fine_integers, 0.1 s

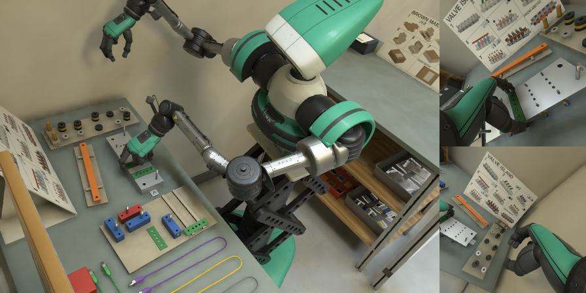R 447 -428 1123, 1 1 -100, 99 10 1, 30, tips 15 24 124, 24 69 125, 6 69 125, -10 40 66, -21 39 59. L 481 -160 888, 0 0 -100, -99 -11 0, 77, tips 15 -2 125, 24 -94 126, 7 -93 125, -10 -42 59, -21 -41 53. Base. Camera 800 638 1801, -46 -57 -68, -85 50 16
44736,-42845,112313,21022,23341,185,2982,1478,2397,12404,2360,6883,12539,599,6876,12531,-1005,4040,6632,-2107,3948,5939,48138,-15950,88760,23356,-20987,42,7681,1487,-177,12485,2398,-9371,12622,667,-9346,12547,-963,-4172,5914,-2126,-4087,5337,0,0,0

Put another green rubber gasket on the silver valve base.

44747,-42845,112313,21023,23342,186,3009,1509,2359,12444,2378,6902,12459,597,6895,12538,-1017,4080,6638,-2154,3947,5926,48142,-15943,88714,23356,-20989,41,7715,1487,-77,12485,2398,-9471,12622,668,-9446,12547,-972,-4192,5913,-2089,-4046,5393,12,10,-2
